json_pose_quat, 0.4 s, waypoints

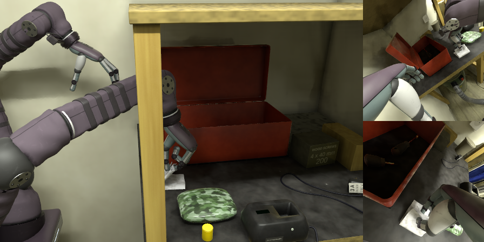R 589 -69 47, -33 3 -94, 94 -10 -33, 0, tips 15 34 139, 16 48 139, 7 36 68, -9 35 60, -22 35 54. L 365 197 222, 0 0 -100, -100 0 0, 114, tips 15 24 137, 21 -109 141, 4 -109 141, -13 -110 136, -28 -111 118. Camera 503 -799 493, 15 91 -38, 99 -16 0
{"right": {"position": [0.589, -0.069, 0.047], "rotation": [0.122, -0.735, -0.658, 0.113], "gripper": 0.000, "thumb": [0.015, 0.034, 0.139], "index": [0.016, 0.048, 0.139], "middle": [0.007, 0.036, 0.068], "ring": [-0.009, 0.035, 0.060], "little": [-0.022, 0.035, 0.054]}, "left": {"position": [0.365, 0.197, 0.222], "rotation": [0.000, 0.707, -0.707, 0.000], "gripper": 0.114, "thumb": [0.015, 0.024, 0.137], "index": [0.021, -0.109, 0.141], "middle": [0.004, -0.109, 0.141], "ring": [-0.013, -0.110, 0.136], "little": [-0.028, -0.111, 0.118]}}

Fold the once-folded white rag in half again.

{"right": {"position": [0.612, -0.071, 0.027], "rotation": [0.176, -0.723, -0.649, 0.160], "thumb": [0.016, 0.039, 0.137], "index": [0.016, 0.043, 0.137], "ring": [-0.009, 0.035, 0.061]}, "left": {"position": [0.364, 0.197, 0.222]}}
